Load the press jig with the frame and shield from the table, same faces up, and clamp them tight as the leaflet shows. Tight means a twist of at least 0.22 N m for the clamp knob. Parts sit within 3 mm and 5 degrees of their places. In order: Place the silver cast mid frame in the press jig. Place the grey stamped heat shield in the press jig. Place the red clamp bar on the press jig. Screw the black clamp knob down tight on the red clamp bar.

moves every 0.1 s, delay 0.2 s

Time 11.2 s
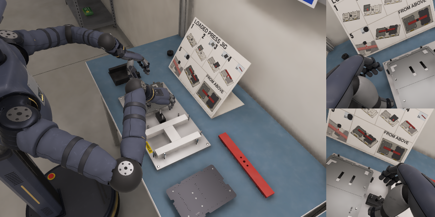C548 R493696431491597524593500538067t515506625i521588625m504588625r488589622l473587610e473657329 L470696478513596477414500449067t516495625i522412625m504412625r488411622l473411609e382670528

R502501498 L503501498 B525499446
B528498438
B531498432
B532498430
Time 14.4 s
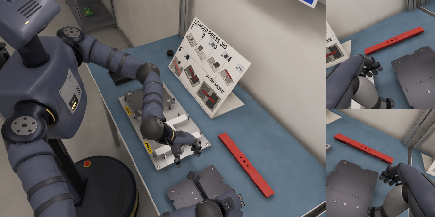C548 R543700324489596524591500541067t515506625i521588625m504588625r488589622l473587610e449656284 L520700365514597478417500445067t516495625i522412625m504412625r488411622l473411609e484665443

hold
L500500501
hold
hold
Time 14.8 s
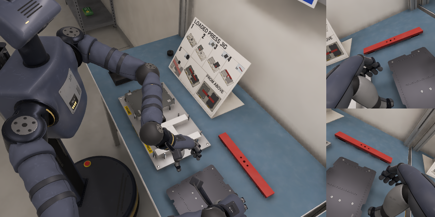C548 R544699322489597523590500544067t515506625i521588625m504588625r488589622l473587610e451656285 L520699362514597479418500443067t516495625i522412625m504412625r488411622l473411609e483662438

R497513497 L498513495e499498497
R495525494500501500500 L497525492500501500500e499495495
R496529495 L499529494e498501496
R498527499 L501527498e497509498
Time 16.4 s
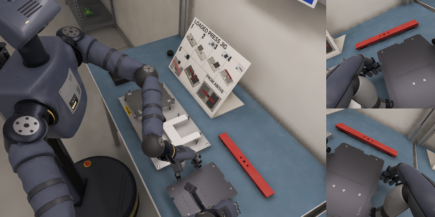C548 R541709323489597523590500543067t513506624i520588625m504588625r488589622l473587610e447660284 L521708358514597479417500444068t513495625i520412625m504412625r488411622l473411609e482661434

R484491542500501500500t505499500e497493497 L487490539e511498540
R481497549e500497499 L484495546500501499500e511490546
R479499552 L482499549500501500500e509489550
R479499552501501500500 L482499549500501500500e504496549
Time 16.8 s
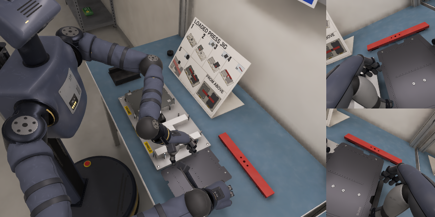C548 R535703337490597523591500542067t514506624i521588626m504588625r488589622l473587610e446656282 L516703372514597478417500445068t512495625i520412625m504412625r488411622l473411609e487658446

R479499552i502500500 L482499549500502500500e500499549
R479499552501501501500t505499500 L482499549e498492548
R479499552 L482499549500501501500e496484547
R479501551500501500500 L483500547e492490545
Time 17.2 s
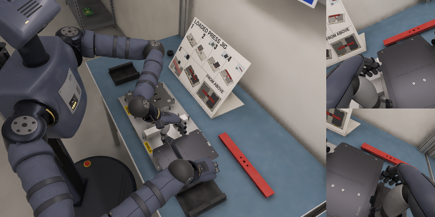C548 R527702358490597523592500540068t514505624i521588626m504588625r488589622l473587610e448656283 L508702394514596478415500447068t512495625i520412625m504412625r488411622l473411609e489655468

R481504547 L484505543501501500500e489499542
R483508542501500500500 L486509538e488502538
R487511533i500501500 L489510528500501500500e489502529
R491510523 L493509518
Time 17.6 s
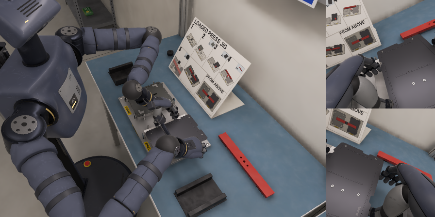C548 R518704380491597523592500539068t515505624i522588626m504588625r488589622l473587610e457659291 L500705416514597478415500448068t512495625i520412625m504412625r488411622l473411609e484652492

R494505512t504500501 L497505508
R497502505
Rt504501501 L500500499
Rt504501500i501501499
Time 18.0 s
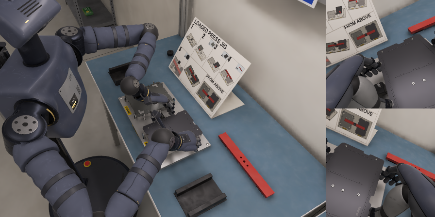C548 R516707386490597524592500539068t515505624i521588626m504588625r488589622l473587610e459662293 L498707422514597478415500448068t512495625i520412625m504412625r488411622l473411609e482653498

Rt501500500
R499502503500500501500i501500500 L501502499
R500505503i500499501 L501505499499500501500
R500508503t501500500 L501507499
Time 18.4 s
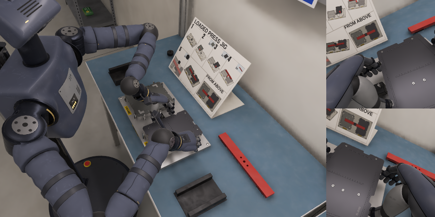C548 R516707386490597524592500539068t514505625i521588625m504588625r488589622l473588610e459662294 L498707422514597478415500448068t512495625i520412625m504412625r488411622l473411609e482653498

R499509503 L501508499
R499509502 L500508499
R499507502 L500507499
R499504502 L500504499
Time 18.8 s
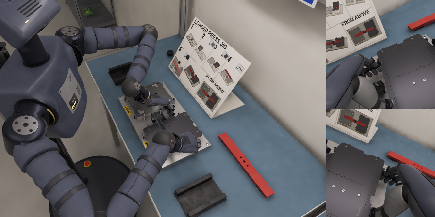C548 R517711386490597524592501539068t513505625i520588626m504588625r488589622l473588610e459663294 L498711422512597478415499448068t513495625i520412625m504412625r488411622l473411609e481655498

hold
L501500499
hold
L500500499
R501501498 L498500503
R503501494 L496500507
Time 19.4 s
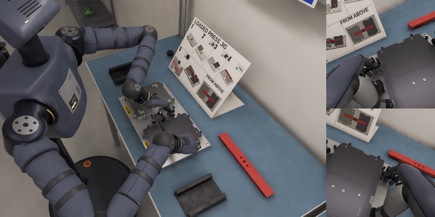C548 R517712386490597524592500539068t513505625i520588626m504588625r488589622l473588610e459664295 L498713422513597478415499448068t513495625i520412625m504412625r488411622l473411609e481656498

R504500493 L496500507
R503496494 L497498506
R502487497 L498489504e500491503
R501476499t500502500i500498500m500497500r500497500l499500500 L499480501e502487501
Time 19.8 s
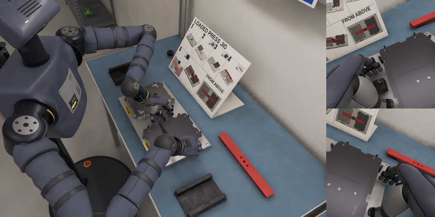C548 R518712384489597524592500539068t515505625i521587626m504588625r488589622l473588610e458664294 L497713424513597477415499448068t515495625i521413625m504412625r488411622l473411609e480656500

R502469499499500500500t500509500i500497500m500495500r500495500l500498500 L500473500e502485501
R506468499m500495500r500495500l500499499 L502470502e501482503
R517477499497499499500t500503500i500497500m500495500r500495500l500500499 L505471506
R530488497494499497500t500503500i500496500m500496500r500495500l499503498 L509474512
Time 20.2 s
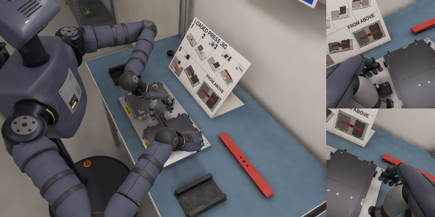C548 R519702383490597523592500539060t515510625i521585626m504585625r488585622l473584611e459660293 L497703425513597477415499448068t515495625i521413625m504412625r488411622l473411609e480651502

R540497497493499496500m500497500l499503498 L516479519
R545503496492499496500t500499500i500500499m500499500l499508498e519493521 L521483524
R547506496492499496500t500500499i500500499m500499500 L522484527
R548506495492499496500t500501500i500498500l499504499 L523485528
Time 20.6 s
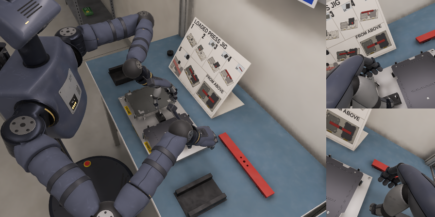C548 R536698381494599513591500540052t515514625i521581626m504580625r488580622l474584611e467655301 L503692433512597477415499448068t515495625i521413625m504412625r488411622l473411609e475643511

R547506495492499495500i500499501l499494500 L523485528500500499500
R547506495492499495500i500499500 L523485528e480489521
R547506495491499495500i500499500l499497499 L523485529e481490518
R546506495491499495500l500500499 L523485528
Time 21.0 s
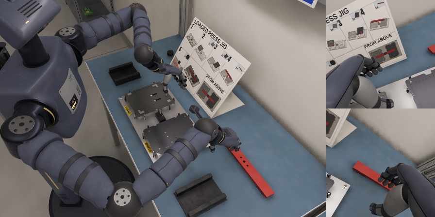C548 R555700378499600503591500542051t515514625i521581626m504579625r488580622l473584610e474654310 L512686444513597477414499448068t515495625i521413625m504412625r488411622l473411609e469641519

R540505496493499495500 L519487524
R531504497495499496500l500499500 L514491518
R516502498l500499500 L508495509
R505501499 L502498502
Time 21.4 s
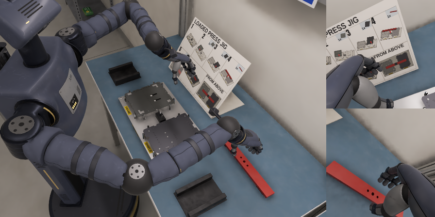C548 R575702376504599490590500544050t515514625i521580625m504579625r488580622l472582609e482653329 L522680456513596477414499448068t515495625i521413625m504412625r488411622l473411609e460638527

R500500499499500499500
hold
R500502500
R501513500
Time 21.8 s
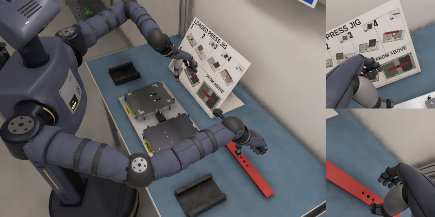C548 R576702375505599489590500544050t515514625i521580625m504579625r488580622l472582609e482653330 L523679456513597477415500448068t515495625i521413625m504412625r488411622l473411609e460638527

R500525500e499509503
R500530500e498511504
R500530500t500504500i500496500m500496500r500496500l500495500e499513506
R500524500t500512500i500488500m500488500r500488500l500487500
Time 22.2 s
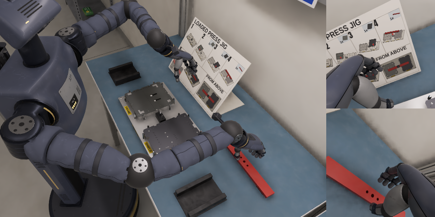C548 R576710375505599489590500544050t515514625i521580625m504579625r488580622l472582609e482655331 L523679456513596477415500448068t515495625i521413625m504412625r488411622l473411609e460637527

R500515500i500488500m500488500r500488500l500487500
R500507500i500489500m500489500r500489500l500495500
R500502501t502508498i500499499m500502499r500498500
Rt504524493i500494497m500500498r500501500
